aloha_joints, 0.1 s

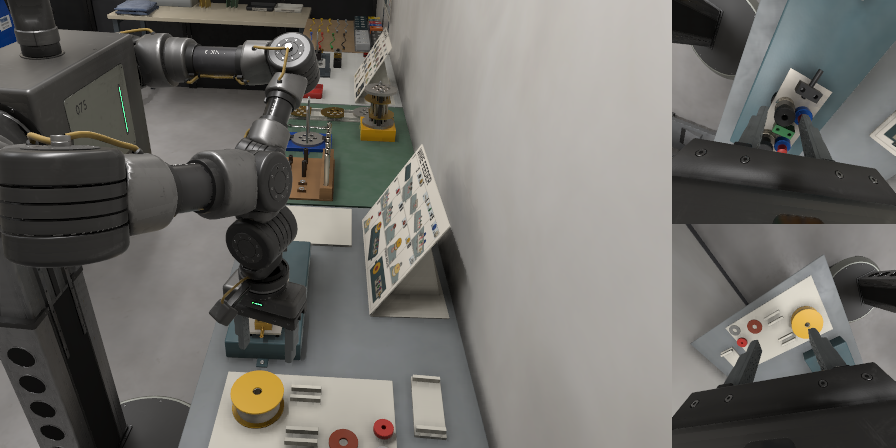R joints 113 41 -119 114 -71 11 -96, 486 -301 1113, 0 0 -100, -97 24 0, 66. L joints 97 -1 -125 111 -54 -5 -53, 401 45 968, 0 0 -100, 95 32 0, 44. Torso joints 876. Camera 613 -855 1705, -5 84 -54, 100 8 4
[1.695, -0.015, -2.183, 1.939, -0.950, -0.093, -0.925, 0.40, 1.973, 0.712, -2.078, 1.982, -1.237, 0.184, -1.671, 0.60, 0.876]

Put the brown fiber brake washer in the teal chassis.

[1.742, -0.003, -2.152, 1.973, -0.969, -0.057, -0.902, 0.40, 1.973, 0.712, -2.078, 1.982, -1.237, 0.184, -1.670, 0.60, 0.876]
